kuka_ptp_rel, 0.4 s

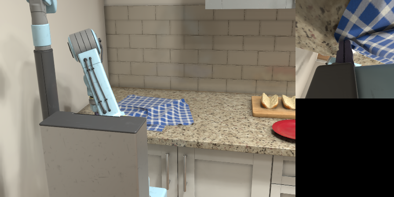R joints -60 28 -33 111 5 55 -41, 436 258 930, 0 -1 -100, 67 -74 1, 1. Torso joints 460. Base. Camera -974 -384 1541, 91 27 -32, 27 -96 -3

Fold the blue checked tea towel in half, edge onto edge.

PTP_REL {A1 -0.87, A2 -0.88, A3 -0.31, A4 -0.12, A5 -1.00, A6 1.00, A7 0.79}
GRIP(0.2)
